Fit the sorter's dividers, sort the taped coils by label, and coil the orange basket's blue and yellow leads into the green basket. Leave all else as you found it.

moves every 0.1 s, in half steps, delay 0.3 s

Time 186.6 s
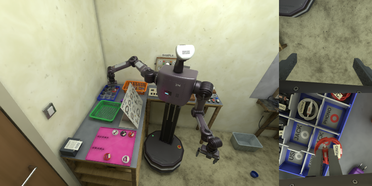C536 R419729583498599510597499526010e485629561 L628747374500600500589500455110e634708461

R503514507
hold
hold
hold
hold
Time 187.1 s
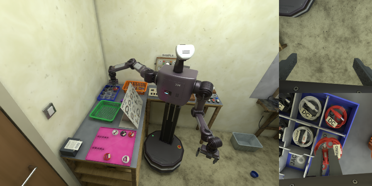C536 R418734594497599511597500525010e483634560 L628747374500600500589500455110e634707461

hold
R502498498
R503498496
hold
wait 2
R502514500
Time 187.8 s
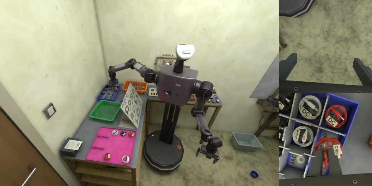C536 R418734594497599511597500525010e484634561 L628747374500600500589500455110e634707461

R502534502
R500550502
R500558500
R502546498500500500500
R504526501500500500510
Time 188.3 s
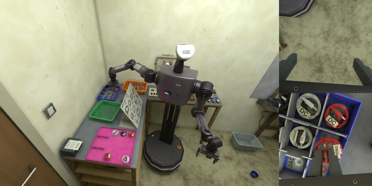C536 R418743594497599511597500525010e481638559 L628747374500600500589500455110e634707461

R504510501500500500509
R502502498
hold
hold
hold
